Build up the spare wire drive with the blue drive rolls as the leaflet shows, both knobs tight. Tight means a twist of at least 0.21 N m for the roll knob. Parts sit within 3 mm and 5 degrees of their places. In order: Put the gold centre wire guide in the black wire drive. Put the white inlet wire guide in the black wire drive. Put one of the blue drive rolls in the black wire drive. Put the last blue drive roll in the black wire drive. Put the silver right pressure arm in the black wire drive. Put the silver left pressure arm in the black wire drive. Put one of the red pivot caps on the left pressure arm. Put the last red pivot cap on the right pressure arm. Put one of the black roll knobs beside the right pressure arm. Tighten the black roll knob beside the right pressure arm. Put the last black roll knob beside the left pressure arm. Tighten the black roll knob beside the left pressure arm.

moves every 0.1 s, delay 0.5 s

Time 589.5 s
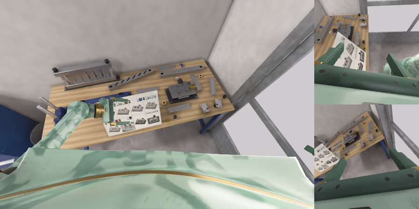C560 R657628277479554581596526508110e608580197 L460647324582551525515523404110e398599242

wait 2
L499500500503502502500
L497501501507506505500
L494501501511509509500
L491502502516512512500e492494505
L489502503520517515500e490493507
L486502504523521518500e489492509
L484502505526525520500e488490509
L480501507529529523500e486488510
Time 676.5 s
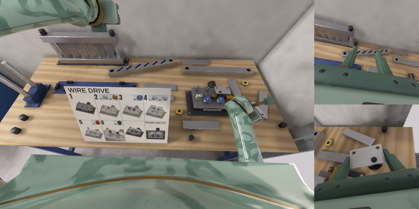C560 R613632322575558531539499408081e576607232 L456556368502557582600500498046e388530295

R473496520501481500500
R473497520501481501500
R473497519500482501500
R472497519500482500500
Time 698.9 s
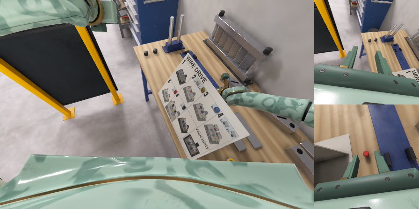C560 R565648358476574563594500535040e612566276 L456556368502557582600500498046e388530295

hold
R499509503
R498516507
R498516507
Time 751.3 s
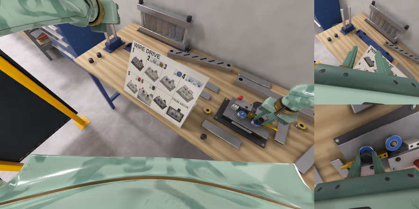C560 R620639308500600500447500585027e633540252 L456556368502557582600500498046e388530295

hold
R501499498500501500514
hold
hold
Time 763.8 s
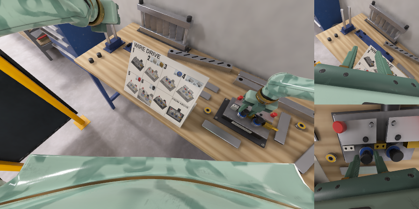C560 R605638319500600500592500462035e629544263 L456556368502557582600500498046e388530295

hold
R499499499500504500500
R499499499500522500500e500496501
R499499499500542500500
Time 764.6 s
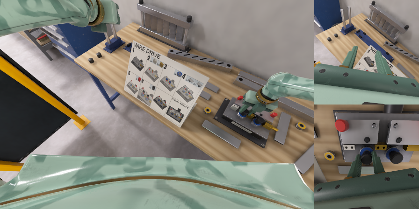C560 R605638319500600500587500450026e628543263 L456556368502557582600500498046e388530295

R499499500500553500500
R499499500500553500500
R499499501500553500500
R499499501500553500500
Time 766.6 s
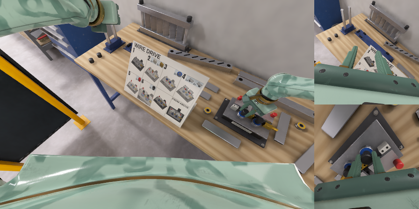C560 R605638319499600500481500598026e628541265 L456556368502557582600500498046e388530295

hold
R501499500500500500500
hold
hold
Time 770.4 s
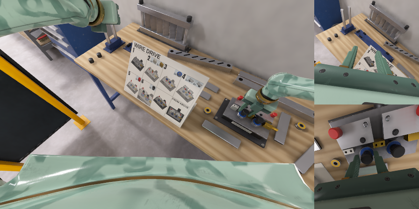C560 R605638319499600500589501454035e628544263 L456556368502557582600500498046e388530295

hold
hold
R500500500500504500500
R500500500500523500500
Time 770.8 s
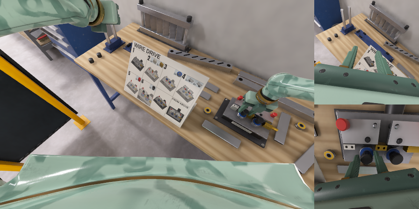C560 R605638319499600500593501463027e629544263 L456556368502557582600500498046e388530295

R500500500500543500500
R500500500500551500500e499497504
R499500500500552500500
R499500500499553500500
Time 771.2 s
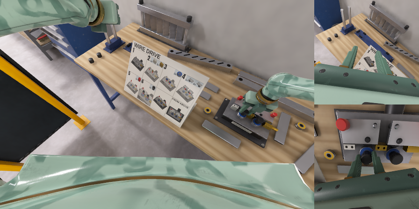C560 R605638319499600500592501461026e629544263 L456556368502557582600500498046e388530295

R499500500500553501500
R499500500500553500500
R499500500500552501500
R499500501500552501500e499498503
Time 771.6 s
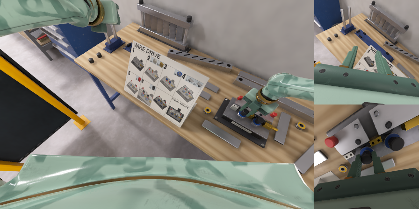C560 R605638319500600501544501410026e628543263 L456556368502557582600500498046e388530295

R499500501500553501500
R499500501500553501500
R499500501500553501500
R499500501500553501500
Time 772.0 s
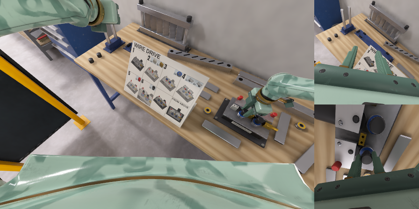C560 R605638319500600500467500406026e628543263 L456556368502557582600500498046e388530295

R500500501500553501500e500497501
R500500501500552501500
R500500502501552501500
R500500502501553501500
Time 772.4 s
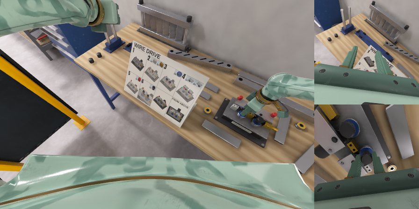C560 R605638319500600500409500459026e628542264 L456556368502557582600500498046e388530296

R500500502501553501500
R500500501501553500500e499497503
R500500501501553500500
R501500501501553500500
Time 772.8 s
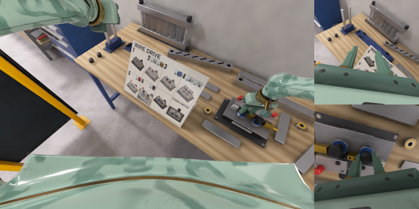C560 R605638318500600500407500536026e628541264 L456556368502557582600500498046e388530295

R501500501501553500500
R501500501501553500500
R501500501501549500500
R501500501501530500500
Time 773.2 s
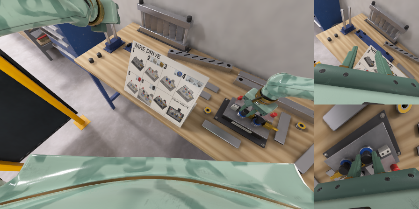C560 R605638318500600500462500592026e628541265 L456556368502557582600500498046e388530295

R501500501501511500500
hold
hold
R501500500501499500510
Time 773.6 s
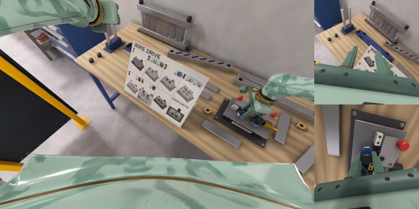C560 R605638319499600500538501593026e628541265 L456556368502557582600500498046e388530295

R501500500501499500509
hold
hold
R499499500500496500500e499498503
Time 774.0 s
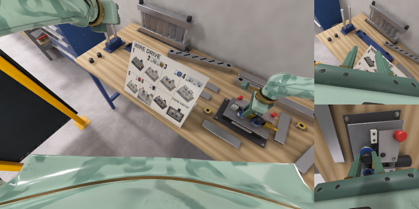C560 R605638319499600500547501588026e628541265 L456556368502557582600500498046e388530295

R500499500500478500500e499498503
R500499500500458500500
R500500499500449499500
R500500499501447500500
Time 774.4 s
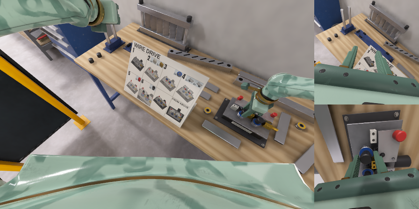C560 R605638319499600500546500589035e628541265 L456556368502557582600500498046e388530295

R500499500500448500500
R500500500500447500500
R500500500500447500500e500500500
R500500499500447500500
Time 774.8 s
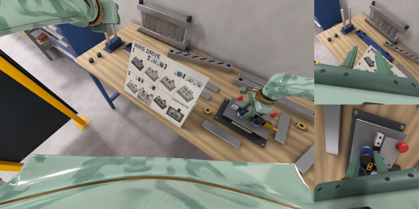C560 R605638319499600500505500600035e628540265 L456556368502557582600500498046e388530295

R499499499500448500500
R500499499500447500500
R500500500500447500500e500499500
R500500500500448500500
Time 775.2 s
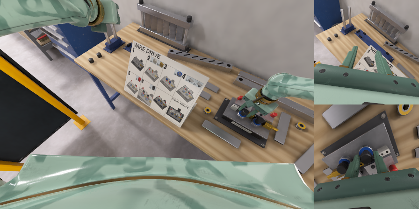C560 R605638319499600500432499573035e628542264 L456556368502557582600500498046e388530295

R500499500501448499500
R500500499501447499500
R500499500500447500500
R501500500500448500500
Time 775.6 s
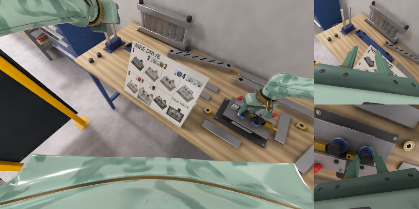C560 R605638319499600500400499491035e628542264 L456556368502557582600500498046e388530295

R500500500500447500500e500499500
R500500499500448500500
R500499500500448500500
R500499499500448499500
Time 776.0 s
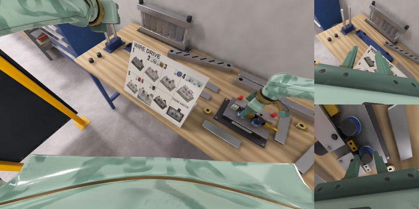C560 R605638319499600500437500423035e628543264 L456556368502557582600500498046e388530295

R500500499501447500500
R500500500501447500500e500499500
R500499500500447500500
R499499500500451500500
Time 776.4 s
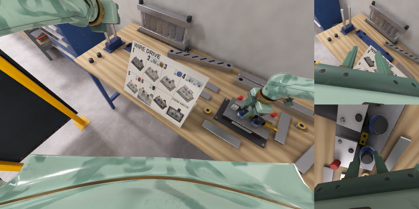C560 R605638319499600500511500401035e628543263 L456556368502557582600500498046e388530295

R500500499500470500500
R500500499500490500500
hold
R500499500500500500465
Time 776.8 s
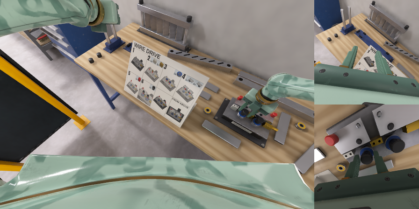C560 R605638319499600500580500439035e628543263 L456556368502557582600500498046e388530295

hold
hold
hold
R500499500501504500500
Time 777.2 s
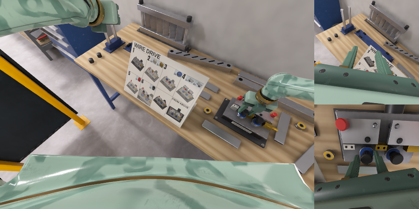C560 R605639319499600500593501463035e628544263 L456556368502557582600500498046e388530295

R500499500501523500500
R500499500500542500500
R500499500500551500500
R500499500500553500500e500497502
R500499500500553500500
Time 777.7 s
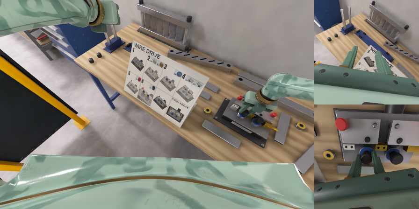C560 R605639319499600500593500462026e628544263 L456556368502557582600500498046e388530295

R500499500500553500500
R500499500500553500500
R500499500500552500500
R500499501500553500500e499496503
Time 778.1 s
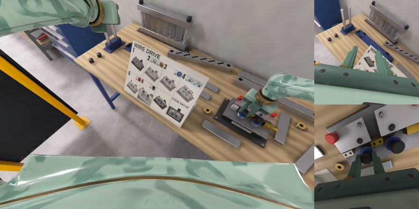C560 R605639319499600500553500415026e628543263 L456556368502557582600500498046e388530295

R500499501500553500500
R500499501500553500500
R500499501500552500500
R500499501500552500500
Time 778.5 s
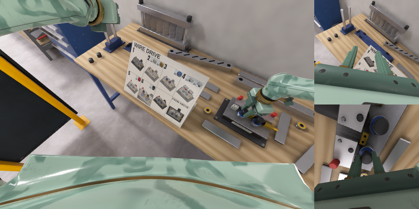C560 R605638319499600500476500403026e628543263 L456556368502557582600500498046e388530295

R500499501500552500500
R500499501500553501500e500497501
R500499501500553501500
R500499501500553500500
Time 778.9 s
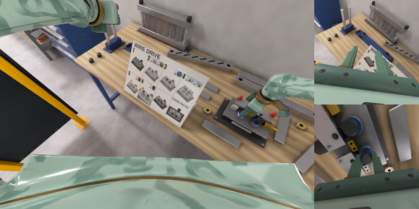C560 R605639319500600500413500450026e628542264 L456556368502557582600500498046e388530295

R500499501500553500500
R500499501500553501500e500497501
R500499501500552501500
R500499501501552500500
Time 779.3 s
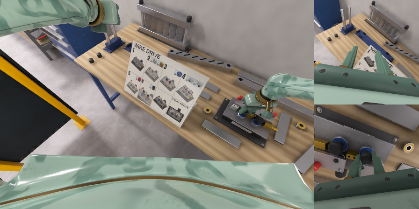C560 R605639319500600500404500527026e628542264 L456556368502557582600500498046e388530295

R500499501501553500500
R500499501501553500500e499498503
R500499501501549500500
R500499501501531500500
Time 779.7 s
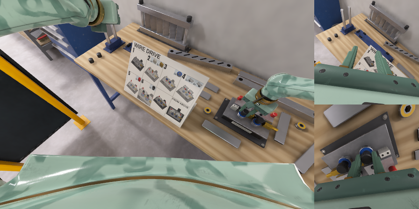C560 R605639319500600500453500588026e628541265 L456556368502557582600500498046e388530295

hold
hold
hold
R500499501500500500510
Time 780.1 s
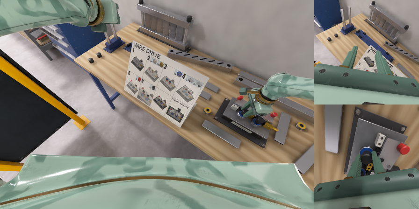C560 R605639319500600500530500596026e628540265 L456556368502557582600500498046e388530295

R500499501500500500509
hold
R500500499
R500500499501488500500
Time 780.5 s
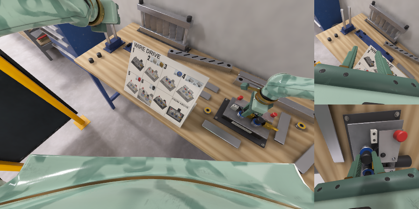C560 R605639319500600500546500589026e628540265 L456556368502557582600500498046e388530295

R500500499501466500500
R500500499500452500500
R500499499500448500500
R500499500500447500500e500500500
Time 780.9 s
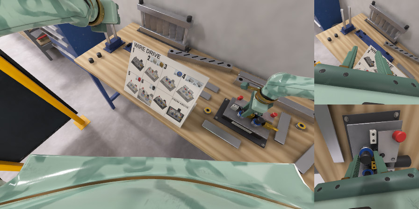C560 R605638319500600500547500588035e628540265 L456556368502557582600500498046e388530295

R500500500500447500500
R500500500500447500500
R500500499500447499500
R500499499500447499500e500499500
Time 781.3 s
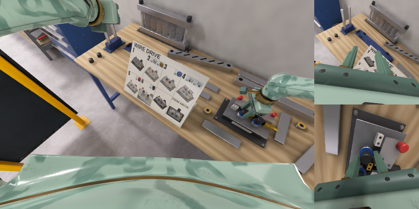C560 R605639319499600500496500600035e628541264 L456556368502557582600500498046e388530295

R500499499500447500500
R500500500500448500500
R500500500500448500500
R500499500500447500500
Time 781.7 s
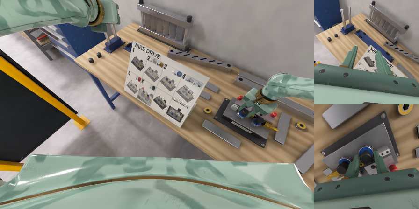C560 R605639319499600500425499566035e628542264 L456556368502557582600500498046e388530295

R500500500500447500500e500500500
R500500499500448500500
R499499500500448500500
R500500499500448500500
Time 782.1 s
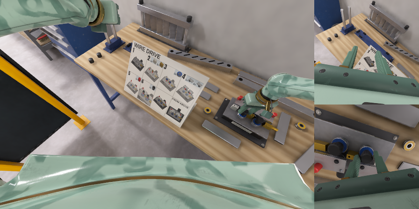C560 R605639319500600500400500492035e628542264 L456556368502557582600500498046e388530295

R500500500501448500500e500499500
R500500499501447500500
R500499499500447499500
R500499500500448499500
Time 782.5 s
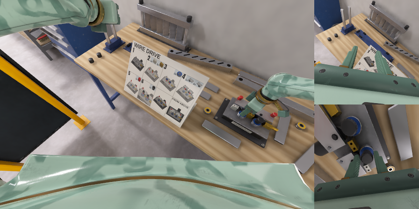C560 R605638319499600500437499423035e628543264 L456556368502557582600500498046e388530295

R500500500500447500500
R500500500500448500500
R500499499500448500500e500499501
R500499499500459500500
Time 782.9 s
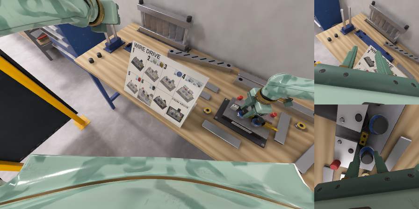C560 R605639319499600500512500401035e628543264 L456556368502557582600500498046e388530295

R500499500501481500500
hold
R500500500500500500500
R500500500500500500465
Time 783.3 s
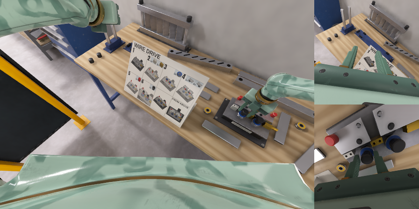C560 R605639319500600500579500439035e628544263 L456556368502557582600500498046e388530295

hold
hold
hold
R500499500500512500500
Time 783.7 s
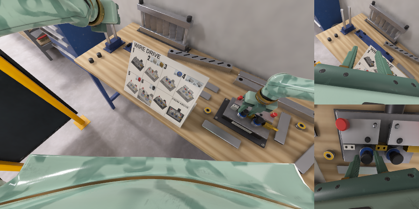C560 R605638319500600500593500463035e628543263 L456556368502557582600500498046e388530295

R500499500500534501500
R500499500500548501500
R499499500500552501500
R499499500500552501500
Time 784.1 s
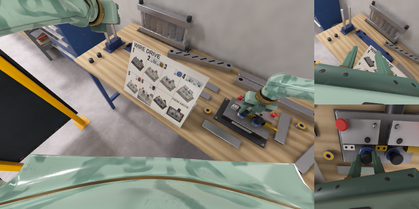C560 R605639319500600500593500463026e628543263 L456556368502557582600500498046e388530295

R499499500500552501500e500496502
R499499500500553501500
R499499500500553501500
R499499500500552500500
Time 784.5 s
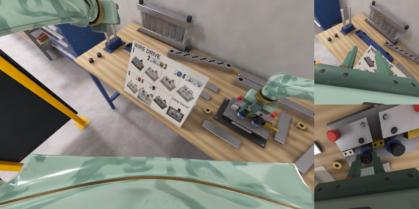C560 R605639319500600500561500421026e628544263 L456556368502557582600500498046e388530295

R499499501500552500500
R499499501501553500500
R499499501501553500500e500497501
R499499501501552500500
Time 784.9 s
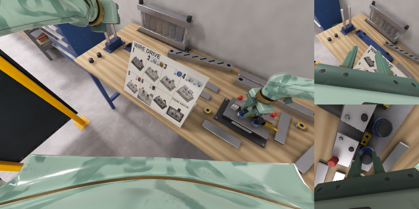C560 R605639319500600500485500401026e628543264 L456556368502557582600500498046e388530295

R500499501501553500500
R500499501501553500500
R500499502500553500500e499497503
R500499502500552500500
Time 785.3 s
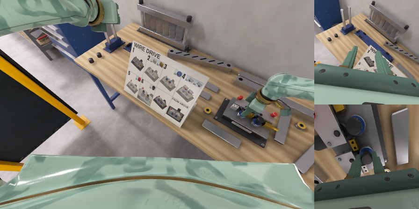C560 R605639318500600500419500441026e628542264 L456556368502557582600500498046e388530295

R500499502501553500500
R500499501500553500500
R501499501500552500500
R501499501500552500500
